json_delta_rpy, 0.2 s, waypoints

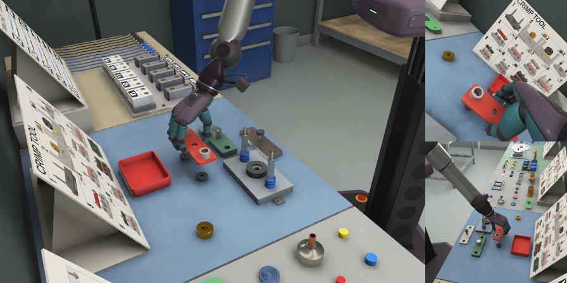R 605 208 860, -1 0 -100, 85 52 -1, 44, tips 15 16 124, 21 76 125, 3 75 126, -13 73 122, -28 72 109. Camera 580 995 1401, -2 -83 -56, -100 5 -4

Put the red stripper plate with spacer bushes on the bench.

{"arm": {"position": {"x": 8.5, "y": -3.0, "z": -38.5}, "rotation": {"roll": 0.0, "pitch": 0.0, "yaw": 0.5}, "grip": 0.31, "thumb": {"thumb_x": -0.3, "thumb_y": 26.0, "thumb_z": -6.0}, "index": {"index_x": -0.2, "index_y": -13.6, "index_z": -2.3}, "middle": {"middle_x": 0.4, "middle_y": -9.3, "middle_z": -2.5}, "ring": {"ring_x": 0.3, "ring_y": -4.1, "ring_z": -0.8}, "little": {"little_x": 0.1, "little_y": -0.2, "little_z": 0.0}}}
